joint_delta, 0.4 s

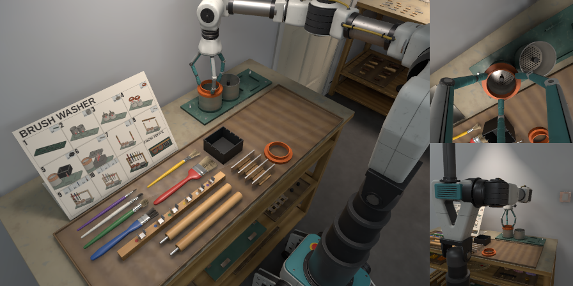R joints 86 9 -85 38 -97 89 1, 707 -24 115, 0 0 -100, -88 -47 0, 72, tips 0 -42 199, 37 21 199, -37 21 199. Torso joints 385. Base. Camera -28 704 851, 48 -50 -72, -71 -71 2

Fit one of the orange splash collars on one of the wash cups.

R496499499498499496499485t500511499i487492498m515491497 B500500500
